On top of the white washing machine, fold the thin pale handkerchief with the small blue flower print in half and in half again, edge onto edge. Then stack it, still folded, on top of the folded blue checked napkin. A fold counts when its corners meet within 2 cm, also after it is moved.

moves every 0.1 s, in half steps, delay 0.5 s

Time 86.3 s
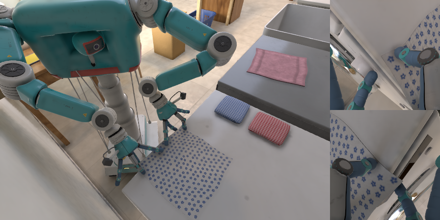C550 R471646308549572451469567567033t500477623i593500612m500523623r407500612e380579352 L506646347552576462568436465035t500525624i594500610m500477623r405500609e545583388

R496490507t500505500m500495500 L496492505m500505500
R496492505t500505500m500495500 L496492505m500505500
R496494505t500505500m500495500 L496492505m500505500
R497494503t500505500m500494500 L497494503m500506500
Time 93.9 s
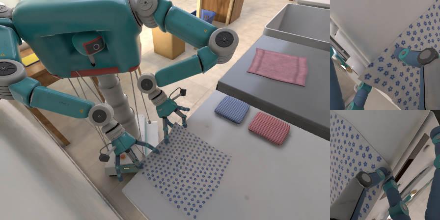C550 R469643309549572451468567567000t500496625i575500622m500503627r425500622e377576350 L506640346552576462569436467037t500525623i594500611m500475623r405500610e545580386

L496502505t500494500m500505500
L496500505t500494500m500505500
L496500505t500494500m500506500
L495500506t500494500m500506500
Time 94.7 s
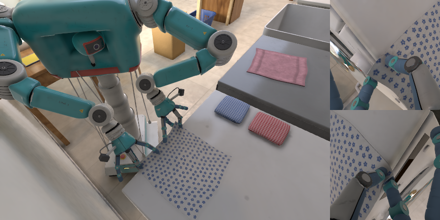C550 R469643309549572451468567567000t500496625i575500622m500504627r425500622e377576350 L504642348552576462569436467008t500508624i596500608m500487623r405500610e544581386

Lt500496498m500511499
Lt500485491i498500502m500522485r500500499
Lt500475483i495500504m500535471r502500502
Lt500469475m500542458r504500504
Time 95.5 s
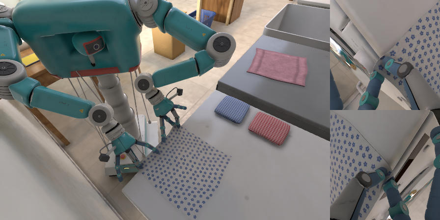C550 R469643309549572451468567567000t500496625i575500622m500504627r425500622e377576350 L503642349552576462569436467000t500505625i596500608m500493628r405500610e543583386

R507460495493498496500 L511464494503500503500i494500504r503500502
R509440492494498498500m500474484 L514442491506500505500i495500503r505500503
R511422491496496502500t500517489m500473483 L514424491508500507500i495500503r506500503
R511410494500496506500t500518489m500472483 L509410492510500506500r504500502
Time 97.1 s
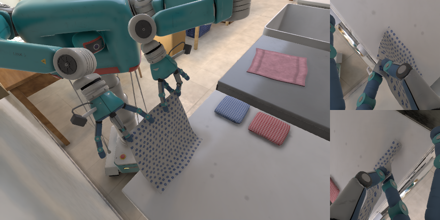C550 R470596309544578455459562567000t500496625i575500622m500503627r425500622e375545348 L504597348542588477576452456000t500502624i580500620m500493627r423500621e548544390

Rm500463472 L499496502
Rt500525482m500462471
Rm500462470
Rt500525481m500461469
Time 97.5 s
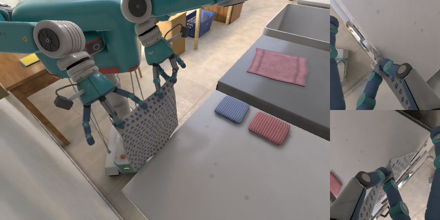C550 R466584311540583460456555571000t500496625i575500622m500503627r425500622e374539349 L501585351539590481578456455000t500502624i576500622m500493627r425500622e546536391

Rt500526481
Rt500526480m500460468
Rm500460467
Rt500527479m500459466
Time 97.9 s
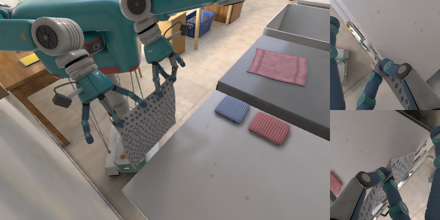C550 R466583311540583460456555571000t500496625i575500622m500503627r425500622e374539349 L501584351539590481578456455000t500502624i575500622m500493627r425500622e546536391

Rm500459465
Rt500528478m500458464
hold
Rt500528477m500457462
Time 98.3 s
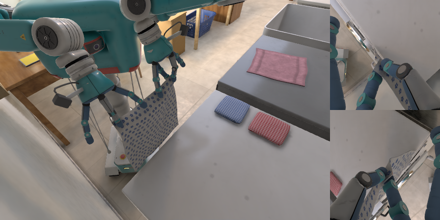C550 R466584311540583460456555571000t500496624i575500622m500503627r425500622e374539349 L501584351539590481578456455000t500502624i575500622m500493627r425500622e546536391

Rt500529477
hold
hold
hold
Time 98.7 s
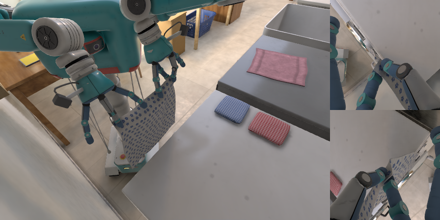C550 R466584311540583460456555571000t500496624i575500622m500503627r425500622e374539349 L501584351539590481578456455000t500502624i575500622m500493627r425500622e546536391

hold
hold
hold
hold
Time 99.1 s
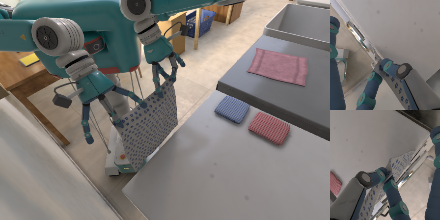C550 R467584311540583460456555571000t500496624i575500622m500503627r425500622e374539349 L501584351539590481578456455000t500502624i575500622m500493627r425500622e546536391

hold
hold
hold
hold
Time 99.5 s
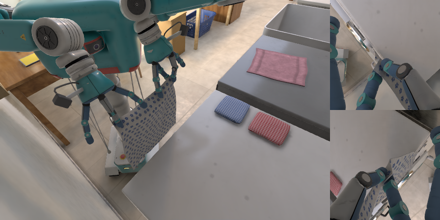C550 R467584311540583460456555571000t500496624i575500622m500503627r425500622e374539349 L501584351539590481578456455000t500502624i575500622m500493627r425500622e546536391

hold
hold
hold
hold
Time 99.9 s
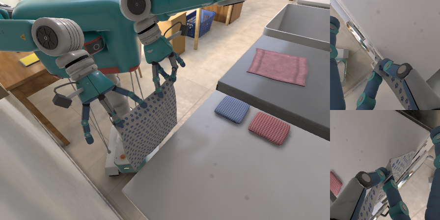C550 R467584311540583460456555571000t500496624i575500622m500503627r425500622e374539349 L501584351539590481578456455000t500502624i575500622m500493627r425500622e546536391

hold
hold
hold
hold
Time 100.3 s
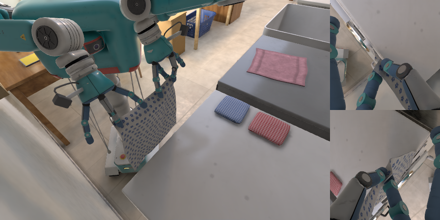C550 R467584311540583460456555571000t500496624i575500622m500503627r425500622e374539349 L501584351539590481578456455000t500502624i575500622m500493627r425500622e546536391

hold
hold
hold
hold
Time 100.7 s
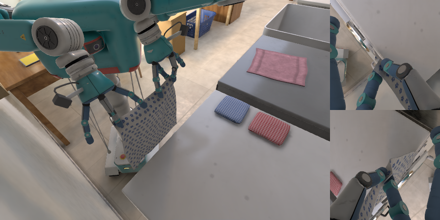C550 R466584311540583460456555571000t500496624i575500622m500503627r425500622e374539349 L501584351539590481578456455000t500502624i575500622m500493627r425500622e546536391

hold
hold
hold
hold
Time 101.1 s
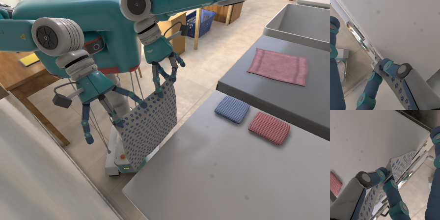C550 R467584311540583460456555571000t500496624i575500622m500503627r425500622e374539349 L501584351539590481578456455000t500502624i575500622m500493627r425500622e546536391

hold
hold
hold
R497510503 L499510504
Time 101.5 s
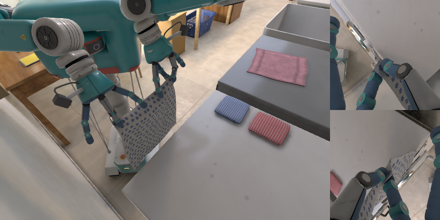C550 R467584311540583460456555571000t500496624i575500622m500503627r425500622e374539349 L501584351539590481578456455000t500502624i575500622m500493627r425500622e546536391

R496524505497500497500 L499524504
R500528500495500496500 L500528500
R505524497495500496500 L505524497
R514516491494500495500 L514516491497500500500
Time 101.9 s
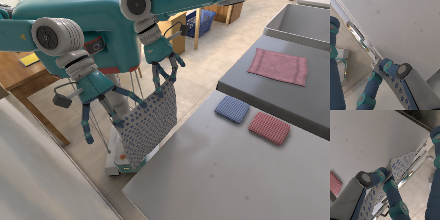C550 R467584311540583460456555571000t500496624i575500622m500503627r425500622e374539349 L501584351539590481578456455000t500502624i575500622m500493627r425500622e546536391

R522508484491500492500 L522508484494500500500
R530504478486502485500m500456461 L531502477491500498500
R532504472482502478500 L536502471491500495500
R535512469479500476500 L538508469490500494500
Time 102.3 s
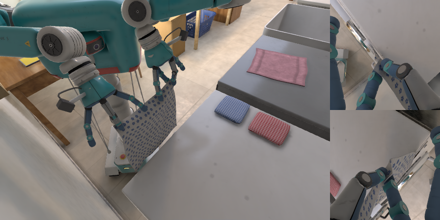C550 R466587312541582459456557570000t500496624i575500622m500503627r425500622e373541348 L500588351539590481578456455000t500502624i575500622m500493627r425500622e546538390

R535520469480496474500 L538518469490500494500
R532532472480492474500 L535530472488502492500
R527542476480488474500 L531540474488502492500
R523550477483486474500 L528548477488500492500
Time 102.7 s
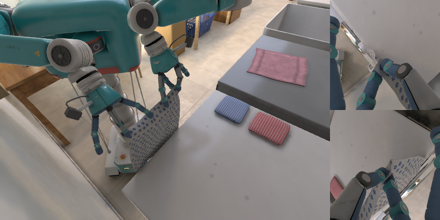C550 R470591308545577455460563567000t500496624i575500622m500503627r425500622e375544348 L504591348540589479578455456000t500502624i575500622m500493627r425500622e548540393

R521554479484482475500 L526552480488500492500
R517558483486482477500 L522556484489500491500
R512558486490482478500 L518556486491500489500e498528485
R506556490492486482500 L511554491492500491500e496528483
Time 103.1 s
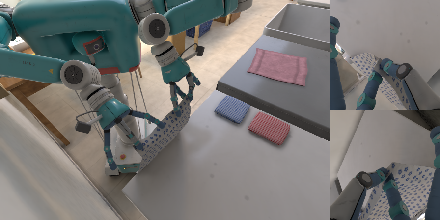C550 R479596301560557445474580554000t500497624i575500622m500503627r425500622e377553348 L514596340544585471575447460000t500502624i575500622m500493627r425500622e550543396

R504554495493490486500 L507552495492500493500e496528486
R500548503498498493500 L502546501495500496500
R495538506502504501500 L495536506
R484526515505512510500 L481528518
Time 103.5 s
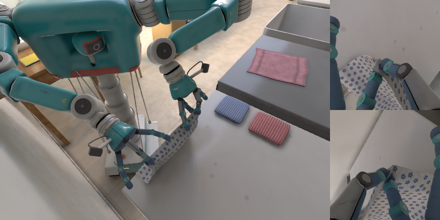C550 R484608296576538448484590542000t500497624i575500622m500504627r425500622e377571348 L520608335550579464571439464000t500502624i575500622m500493627r425500622e551549395

R473518527508518518500 L468524530503500503500
R465518533510522522500 L460522537
R465520533513522525500 L460522537503500503500
R468524533516520525500 L464526535503500503500
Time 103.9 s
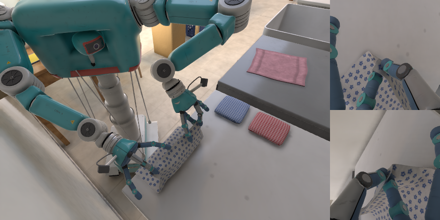C550 R486620295583528452490592538000t500497624i575500622m500504627r425500622e379586354 L521620333554575460568434467000t500502624i575500622m500493627r425500622e550555392

R472524529516516522500 L468526530502498504500
R479522521513512519500 L475524523503500505500
R487518515510508516500 L484520515
R494510510508502509500 L493510508502500501500
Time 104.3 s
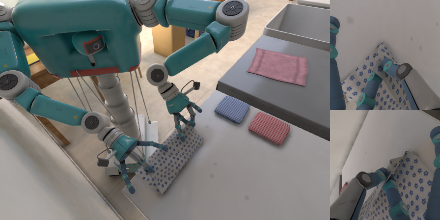C550 R481625299575538446486589543000t500497624i575500622m500503627r425500622e374587352 L516625338553576461568435466000t500502624i575500622m500493627r425500622e549560389

R497500503
L499498502
hold
hold
